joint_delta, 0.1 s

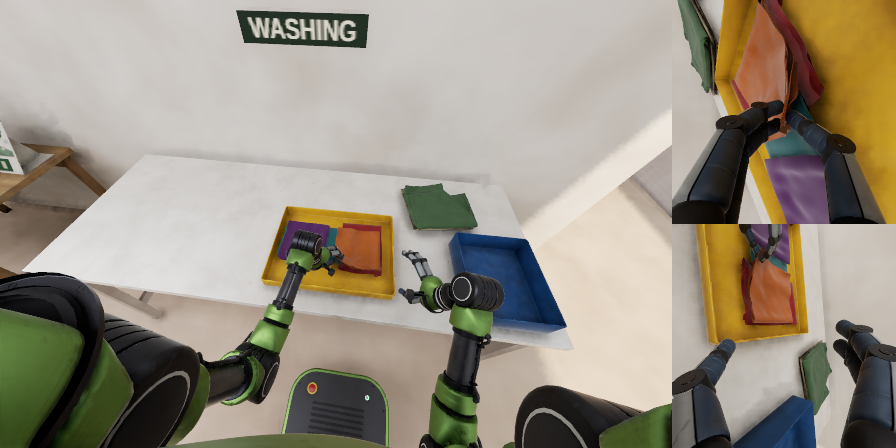R joints 8 -14 137 23 -115 -16, 449 -157 211, 71 44 -55, 61 0 79, 111, tips 0 -64 145, 12 64 147, -12 63 146. L joints -10 3 100 4 -98 -34, 556 69 69, 51 -52 -68, -49 48 -73, 1, tips 0 10 147, 12 -8 148, -12 -7 148. Torso joints 642. Base. Head 8 52. Camera 107 10 861, 61 9 -79, 14 -99 0

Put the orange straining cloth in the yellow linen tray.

R500500500500500500499t500500500i500500499m500500500 L507482500514538498499t500483492i500515493m500515493 B500500500
